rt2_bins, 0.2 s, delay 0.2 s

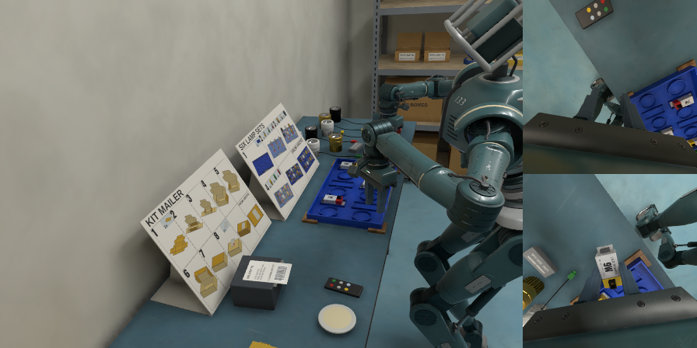R 352 -249 886, 0 0 -100, -88 48 0, 32. L 310 335 973, 0 0 -100, 70 -71 0, 39. Base. Camera 178 1319 1605, 37 -80 -47, -92 -37 -10

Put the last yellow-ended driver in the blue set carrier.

0 128 133 128 128 128 155 192 128 128 128 128 128 128 165 128 128 128
